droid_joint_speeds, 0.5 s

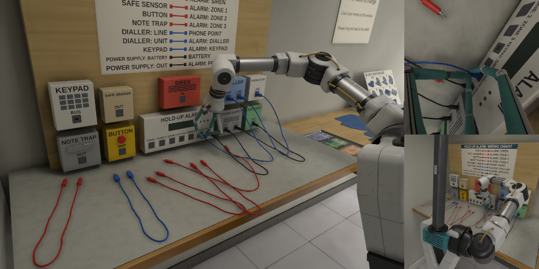R joints 128 17 -109 73 -82 77 -118, 735 -5 51, 33 -5 -94, 93 -13 34, 12, tips 0 -19 167, 8 -5 197, -6 -6 195. Torso joints 174. Base. Camera -26 717 495, 67 -63 -39, -67 -74 5

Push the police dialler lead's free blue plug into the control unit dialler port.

[0.03, 0.01, -0.03, 0.06, 0.02, -0.02, 0.05, 0.98, 0.000, 0.000, 0.000, -0.004, 0.001, -0.001, 0.003, 0.003, -0.001, 0.001, 0.001, 0.000, 0.000]
